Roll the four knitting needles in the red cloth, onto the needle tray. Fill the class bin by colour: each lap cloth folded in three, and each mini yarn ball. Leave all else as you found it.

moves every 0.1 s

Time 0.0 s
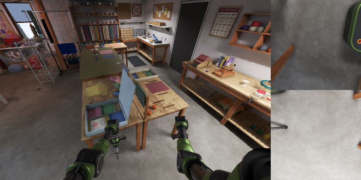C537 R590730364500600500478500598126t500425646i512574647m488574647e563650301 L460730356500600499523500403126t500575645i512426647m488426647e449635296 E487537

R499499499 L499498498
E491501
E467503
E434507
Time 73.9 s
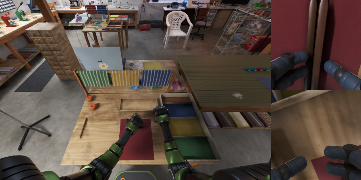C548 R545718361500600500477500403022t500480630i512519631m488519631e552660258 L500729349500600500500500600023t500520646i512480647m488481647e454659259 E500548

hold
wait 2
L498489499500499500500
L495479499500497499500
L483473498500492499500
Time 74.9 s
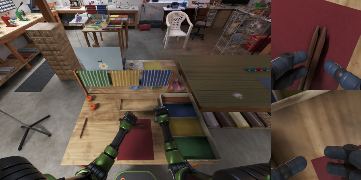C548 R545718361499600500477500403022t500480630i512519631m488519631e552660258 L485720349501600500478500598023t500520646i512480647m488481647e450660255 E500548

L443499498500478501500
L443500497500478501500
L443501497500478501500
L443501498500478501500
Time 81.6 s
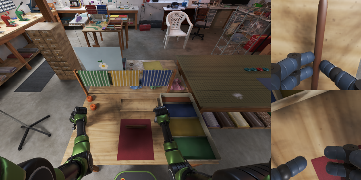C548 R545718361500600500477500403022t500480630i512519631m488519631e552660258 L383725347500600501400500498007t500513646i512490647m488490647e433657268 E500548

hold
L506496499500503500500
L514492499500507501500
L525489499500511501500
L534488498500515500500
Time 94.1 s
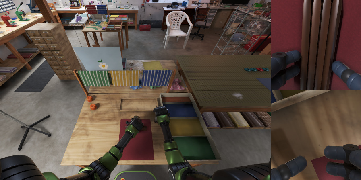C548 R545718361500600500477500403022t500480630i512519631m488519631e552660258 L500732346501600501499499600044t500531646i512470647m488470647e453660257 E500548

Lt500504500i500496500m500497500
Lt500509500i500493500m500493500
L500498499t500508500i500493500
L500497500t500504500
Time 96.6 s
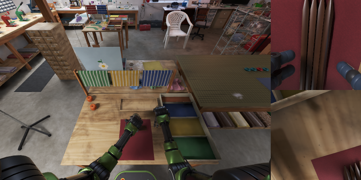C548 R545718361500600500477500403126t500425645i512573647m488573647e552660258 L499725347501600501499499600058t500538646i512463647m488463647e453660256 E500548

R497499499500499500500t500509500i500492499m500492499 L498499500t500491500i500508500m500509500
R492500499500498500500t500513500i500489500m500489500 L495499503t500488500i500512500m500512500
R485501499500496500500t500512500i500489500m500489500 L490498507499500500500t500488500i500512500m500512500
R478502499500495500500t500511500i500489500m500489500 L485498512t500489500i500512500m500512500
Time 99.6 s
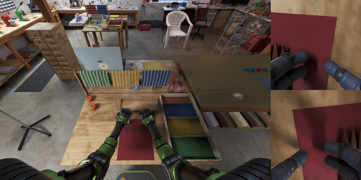C548 R517731362500600496500496400024t500479646i512520646m488519647e546658265 L480731362501600497500503600023t500520646i512481647m488481647e452658266 E500548

R500506499 L500506499
R500503499 L500503499500500500500
hold
hold
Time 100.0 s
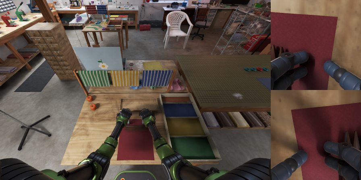C548 R517732362500600497500497400023t500479646i512520646m488519647e545658266 L480733363501600497500503600022t500520645i512481647m488481647e452658267 E500548

Rt500505500i500497501m500495500 Lt500496500i500504500m500504500
Rt500506500i500496501m500494500 Li500505500m500505500
Rm500494500 Lt500496500i500505500m500505500
Rt500506500i500494500m500494500 Lt500496500i500505500m500505500
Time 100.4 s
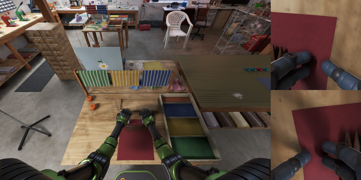C548 R517732362500600497500497400014t500484646i512517647m488514647e545658266 L480733363501600497500503600014t500516645i512485647m488485647e452658267 E500548

Rt500505500i500494500m500494500 Lt500496500i500505500m500505500
Rt500505500i500494500m500494500 Lt500496500i500505500m500505500
Rt500505500i500494500m500494500 Lt500496501i500505500m500505500
Rt500505500i500494499m500494499 L500501498t500497501i500505500m500505500
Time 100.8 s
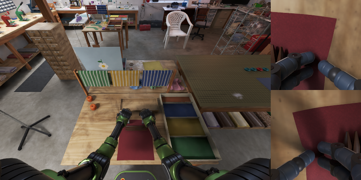C548 R517732362500600497500497400002t500490645i512510647m488508647e545658266 L480733363501600497500503600004t500511645i512490647m488490647e452658267 E500548

Rt500505500i500494499m500494499 Lt500496501i500505500m500505500
Rt500505500i500494499m500494499 Lt500495500i500505500m500505500
Rt500505500i500495500m500495500 Lt500495500i500505500m500505500
Ri500495500 Lt500495500i500506500m500506500
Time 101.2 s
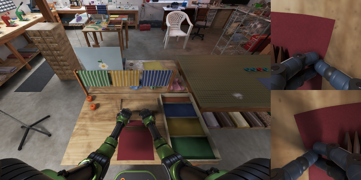C548 R517732362500600497500497400000t500495646i512505647m488504647e545658266 L480733363501600497500503600000t500506645i512495647m488495647e452658267 E500548

Rt500503499i500498499m500497499 Lt500495500
Rt500507497i500495498m500493497 Lt500496498i500504498m500504498
Rt500510495i500493496m500491496 Lt500491496i500508496m500508496
Lt500490495i500509496m500509496
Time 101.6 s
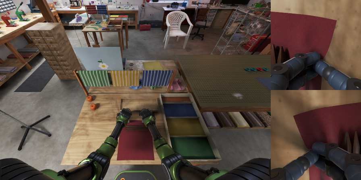C548 R517732362500600497500497400000t500496646i512503647m488503647e545658266 L481732363501600497500503600000t500505646i512497647m488497647e452658267 E500548

Ri500493497
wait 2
R501500499 L500501498
R501498499 L500499497
R501495498 L500496497
R500492497 L500493496
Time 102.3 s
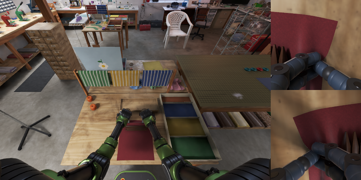C548 R518732361500600497500497400000t500496646i512503647m488502647e546658265 L481732362500600497500503600000t500504646i512498647m488498647e452658266 E500548

R499489496 L500490496
R499489496 L500488496
R500490496 L500490496
R500492497 L500492497
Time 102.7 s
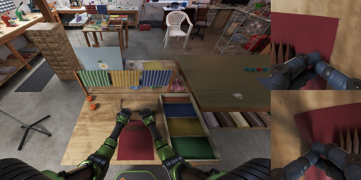C548 R518728360500600497500497400000t500496646i512503647m488502647e546659264 L481729361501600497500503600000t500504646i512498647m488498647e452658265 E500548

R500495498 L500495498t500501500i500498499m500498499
hold
R500498499 L500498499
Lt500498499i500501499m500501499
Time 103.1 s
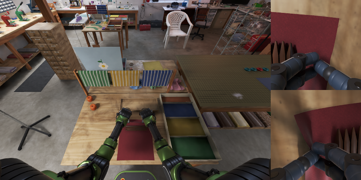C548 R518728360500600497500497400000t500496646i512503647m488502647e546659263 L481728361501600497500503600000t500505646i512496647m488496647e451658264 E500548

Lt500496498i500503499m500503499
Lt500495498i500504499m500504499
hold
Lt500497499i500503499m500503499
Lt500499499i500501499m500502499
Lm500501499
hold
Lt500496498i500504498m500503498
Lt500494498i500505498m500505498
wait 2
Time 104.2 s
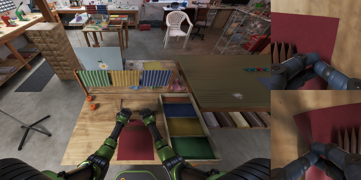C548 R518728360500600497500497400000t500496646i512503647m488502647e546659263 L481728361501600497500503600000t500504645i512497646m488497646e451658264 E500548

L499500499t500500499i500499499m500499499
L498501498t500510500i500490500m500490500
L498503498t500516500i500486500m500486500
L498504498501500500500t500516501i500485501m500485501
L498505498
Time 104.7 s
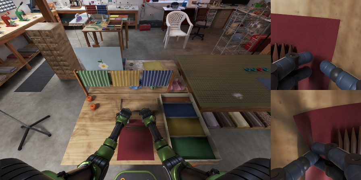C548 R518728360500600497500497400000t500496646i512503647m488502647e546659263 L480729360501600497500503600015t500517645i512485646m488485646e451658264 E500548

L499505498
L499505498
L500505499
L500505499
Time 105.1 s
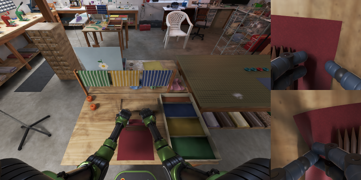C548 R518728360500600497500497400000t500496646i512503647m488502647e546659263 L480731360500600497500503600025t500521645i512480647m488480647e451658264 E500548

L500505500
L500505499
hold
L500502499
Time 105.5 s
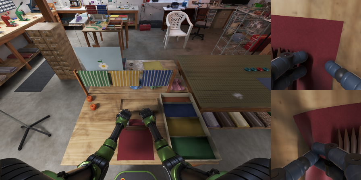C548 R518728360500600497500497400000t500496646i512503647m488502647e546659263 L480732360500600498500502600025t500521645i512480647m488480647e451658264 E500548

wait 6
Lt500501501
Lt500502501
hold
hold
hold
hold
hold
Lt500502500
hold
hold
hold
Lt500502501
hold
hold
hold
hold
hold
Lt500497501i500505500m500505500
Lt500496500i500506500m500506500
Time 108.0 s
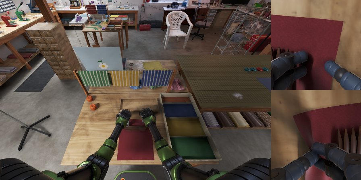C548 R518728360500600497500497400000t500496646i512503647m488502647e546659263 L480732360501600498500502600022t500520646i512482647m488482647e451658264 E500548

Lt500495500
Lt500494500i500506500m500506500
Lt500495500i500506500m500506500
Lt500495500i500506500m500506500
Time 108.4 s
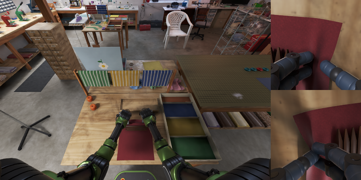C548 R518728360500600497500497400000t500496646i512503647m488502647e546659263 L480732360501600498500502600009t500514646i512488647m488488647e451658264 E500548

Lt500495500i500506500m500506500
Lt500495500i500506500m500506500
Lt500495500i500506499m500506499
Lt500495500i500506499m500506499
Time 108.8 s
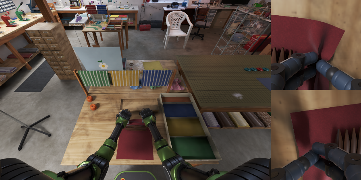C548 R518728360500600497500497400000t500496646i512503647m488502647e546659263 L480732360501600498500502600000t500509646i512495647m488494647e451658264 E500548

Lt500495500i500506500m500506500
Lt500495500m500505500
Lt500494499
Rt500499500i500501500m500502499 Lt500495498i500504498m500505498
Lt500491496i500507496m500509496
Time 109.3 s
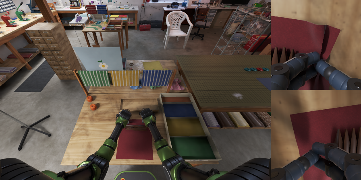C548 R518728360500600497500497400000t500496646i512503647m488503647e546659264 L480732361501600498500502600000t500507647i512497648m488495648e451658264 E500548

Rt500499500 L500500498t500489495i500509496m500510495
Rt500501499i500499499m500499499 L500498498
Rt500503499i500497499m500497499 L500495498
Rt500504498m500496499 L500492498
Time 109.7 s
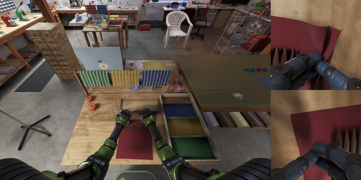C548 R518728360500600497500497400000t500495645i512504647m488504647e546659263 L480732360501600498500502600000t500506646i512499647m488496648e451658264 E500548

Ri500496499 L500490498
Rt500502499i500498499m500498499 L500489498
L500490499
L500492499
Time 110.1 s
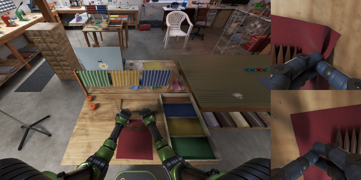C548 R518727360500600497500497400000t500495645i512504647m488504647e546659263 L480729360501600498500502600000t500506646i512499647m488496648e451659263 E500548

Rt500503499i500498499m500498499 L500495499
Ri500497499m500497499
Lt500491496
Ri500498499m500498499 L500499499
Rt500502499
Lt500500499i500497500m500498500
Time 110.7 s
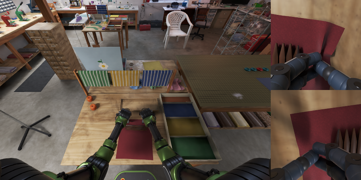C548 R518728360500600497500497400000t500496645i512504647m488504647e546659263 L480727360501600498500502600000t500505646i512499647m488498647e451659263 E500548

hold
Rt500503499 Li500498499
Ri500497499m500497499 Li500500499m500500499
Lt500496499i500502499m500503499
Rt500502499i500498499m500498499 Lt500495498i500504498m500504498
Lt500495498
Lt500497499i500502499m500502499
Li500502499m500502499
Rt500503499i500497499m500497499
hold
hold
Rt500502499i500498499m500498499
hold
hold
hold
Rt500503499
hold
hold
Rt500502499
hold
hold
hold
Rt500503499
hold
hold
Rt500502499
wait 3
Rt500503499
hold
R499499498t500499500i500501500m500501500 L500499498t500501500i500498500m500498500
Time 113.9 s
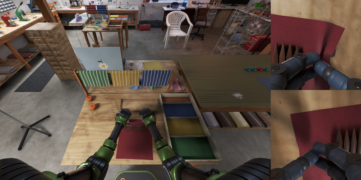C548 R518728360500600497500497400000t500496645i512504646m488504647e546659263 L480727360501600498500502600000t500505645i512496646m488496647e451659263 E500548

R499498494501500500500t500483502i500517502m500517502 L501498495501500500500t500517502i500483502m500484502
R498498489502500499500t500469501i500527501m500534501 L502497490t500531501i500466501m500472501
R498497484503499499500t500467500i500531500m500537499 L503496485502500500500t500534500i500463500m500468500
R498497481503499500500t500474498i500523499m500526498 L503497482502500500500t500526498
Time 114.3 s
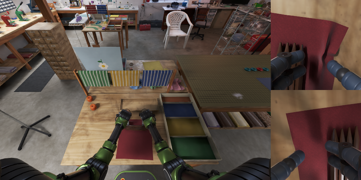C548 R517727357501600498500498400041t500470647i512526648m488530648e547659260 L480727357500600499500501600042t500530647i512470648m488474648e450659260 E500548

R498498479t500485499i500518499 L503498481t500515498m500482498
R498500479t500492499 L503500481t500507499m500490499
R498501480m500502500 L502501481
R498502482 L502502482
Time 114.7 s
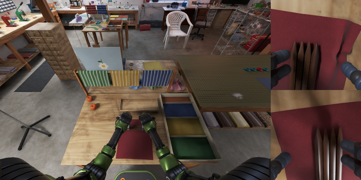C548 R516727351500600500500500400071t500455646i512543647m488543646e549661254 L481727351500600500500500600071t500545645i512456647m488457647e448660254 E500548

R499502484 L502501486
R499501488 L501501490
L500500494
L500499497
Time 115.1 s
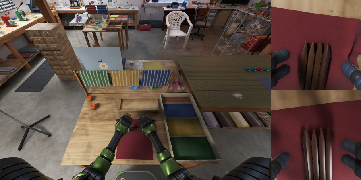C548 R516728347500600500500500400072t500455645i512544647m488543647e550661250 L482727348500600500500500600072t500545645i512456647m488456647e447661251 E500548

hold
hold
hold
R500500498 L500501499
R500502497 L501503498
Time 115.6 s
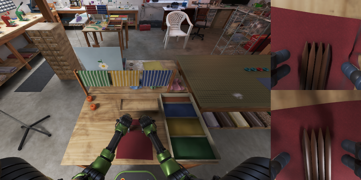C548 R516728347500600500500500400072t500455645i512544647m488543647e550661250 L482727347500600500500500600072t500545645i512456647m488456647e447661251 E500548

R500504496 L501506497
R499506496 L502507497
R499507496 L501508497
R499507495 L501509496
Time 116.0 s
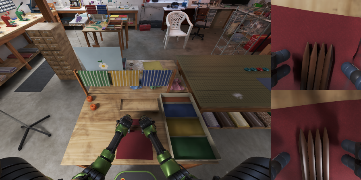C548 R516730345500600500500500400072t500455645i512544647m488543647e550661250 L482730347500600500499500600072t500545645i512456647m488456647e447661251 E500548

R500506493 L501507495
R500504492 L501505492
R500502491 L501502491501500500500
R500501490 L500501489
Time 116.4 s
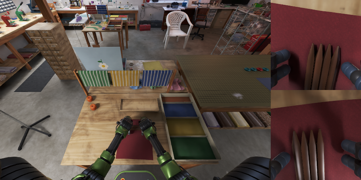C548 R516731343500600500500500400072t500455645i512544647m488543647e551661248 L482732345500600500499500600072t500545645i512456647m488456647e447661250 E500548

R500500489 L500500489
R500499489 L500499489
R500499489 L500499489
R500499489 L500500489
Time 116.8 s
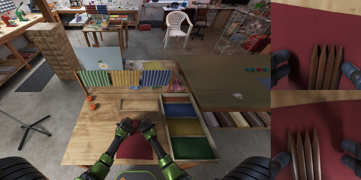C548 R516731340500600500500500400072t500454645i512544647m488543647e552661245 L482732341500600501500499600072t500545645i512456647m488456647e446661247 E500548

R500500489 L500500489
R500500489 L500500489
R500499489 L500499489
R500499489t500501500 L500499489
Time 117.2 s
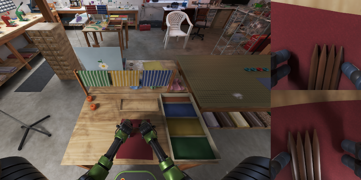C548 R516731336500600500500500400072t500454645i512544647m488543647e554661243 L482732338500600501500499600072t500545645i512456647m488456647e444661244 E500548

R500500491 L500499491
R500500493 L500500492
hold
hold
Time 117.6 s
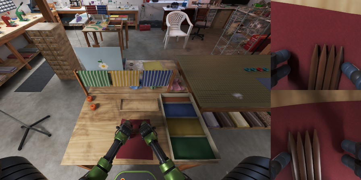C548 R516731335500600500500500400072t500455645i512544647m488543647e555661241 L482732336500600501500499600072t500545645i512456647m488456647e443661242 E500548

hold
hold
R500495500 L500495500
R501491501 L500490501
R501486505 L499484504
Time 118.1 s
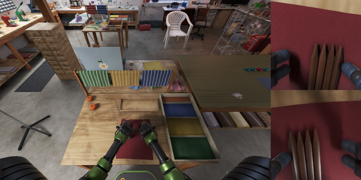C548 R516730335500600500500500400072t500455645i512544647m488543647e555661241 L483731336500600501500499600072t500545645i512456647m488456647e443661242 E500548

R501484509500501500500 L498481508
R501486516 L498484515499500500500
R501491522 L498490521
R501496526499500500500 L498495524
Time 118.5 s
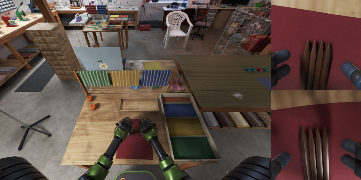C548 R516726340500600500500500400071t500455645i512544647m488543647e553661244 L482726340500600500500500600072t500545645i512456647m488456647e445661245 E500548

R500498527 L499498526499500500500
R501498528 L499498526
R501498527 L499499525
R501501527499500500500 L499501524
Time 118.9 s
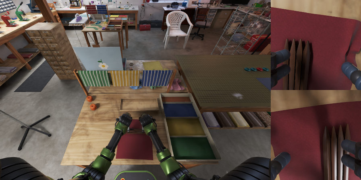C548 R516725349500600499500499400071t500455645i512544647m488543647e550661252 L481725349500600499500501600072t500545645i512456647m488456647e448661253 E500548

R501504525 L499504523499500500500
R500507520 L499507518
R500508514 L499508513
R500506507500500500500 L500506507
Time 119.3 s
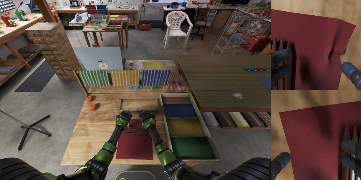C548 R516728356500600497500497400071t500455645i512544647m488543647e547660259 L481727356500600498500503600072t500545645i512456647m488456647e450659259 E500548

R500503502
hold
hold
hold
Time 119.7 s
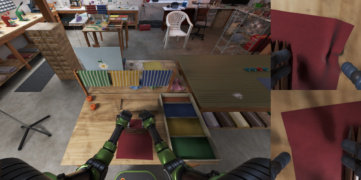C548 R517729357500600497500497400071t500455645i512544647m488543647e547659261 L481728357500600498500502600072t500545645i512456647m488456647e450659260 E500548

Rt500509500i500492500m500492500 L501500500t500491500i500508500m500508500
R500500499t500503500i500498500m500498500 L502501500t500497500i500502500m500502500
R500501498t500512499i500491499m500491499 L503502500t500488499i500508499m500509499
R501502498t500505500i500495500m500495500 L503502499t500495500i500505500m500505500
